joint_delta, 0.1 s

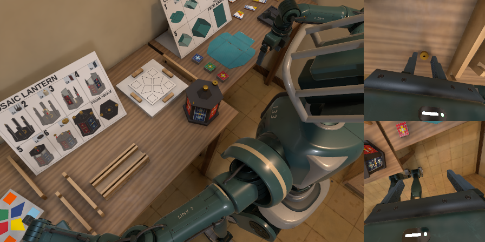R joints 101 74 -89 127 -80 98 -126, 342 -293 233, 0 0 -100, 0 -100 0, 110. L joints 61 82 -87 51 103 -68 -34, 327 707 32, 0 1 -100, 0 -100 -1, 35. Torso joints 382. Base. Camera 18 544 1039, 34 -38 -86, -67 -74 6

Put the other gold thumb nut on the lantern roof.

L486491497489511514494500 B500500500
